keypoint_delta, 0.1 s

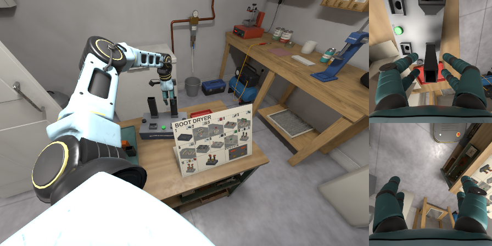R 413 290 -10, 0 100 0, -74 0 67, 112, tips 19 -66 131, 19 66 131, -19 66 131, -19 -66 131. L -85 487 621, 8 100 1, -4 -1 100, 45, tips 19 31 131, 19 -31 131, -19 -31 131, -19 31 131. Base. Head 42 48. Camera 704, 0 75 67, 100 0 0

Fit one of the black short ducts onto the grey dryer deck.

R500500500500500500500500500 L500489500500500505501500496t500500500i500499500m500500500r500500500 B500500500
